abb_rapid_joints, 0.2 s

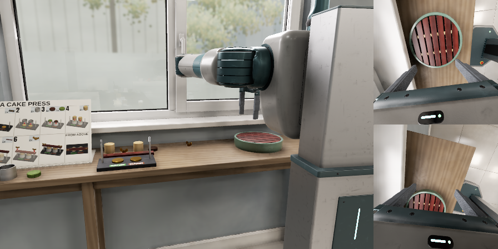R joints 83 48 -74 110 -90 102 -38, 568 -266 190, 0 0 -100, -99 -17 0, 128. L joints 92 16 -88 101 91 -92 4, 565 -5 175, 2 0 -100, -99 -16 -2, 128. Torso joints 653. Base. Camera -671 491 401, 97 -14 -21, -14 -99 0
T_ROB_R: MoveAbsJ [83.5,48.3,-74.1,110.3,-90.5,101.9,-38.2], vmax, fine, tool0;
T_ROB_R: g_MoveTo 128.0;
T_ROB_L: MoveAbsJ [91.6,16.2,-87.9,100.8,90.6,-91.9,3.9], vmax, fine, tool0;
T_ROB_L: g_MoveTo 128.0;
Set_torso [653.5];
Set_base [0.0,0.0,0.0];

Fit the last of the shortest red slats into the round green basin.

T_ROB_L: MoveAbsJ [91.7,16.4,-87.6,100.8,91.8,-92.6,3.7], vmax, fine, tool0;
